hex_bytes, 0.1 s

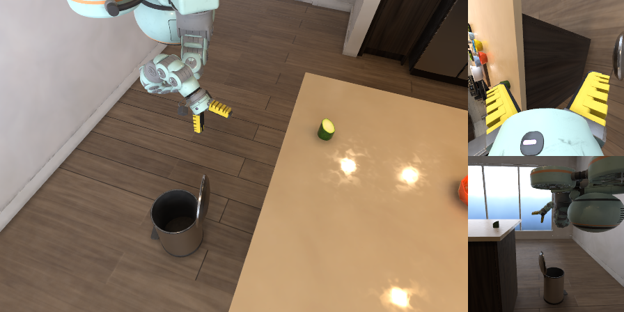R -33 694 660, 58 69 -43, -75 66 5, 87. Camera 1677, 3 79 61, 100 -4 0

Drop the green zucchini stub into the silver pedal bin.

7D974088781F8168F7000
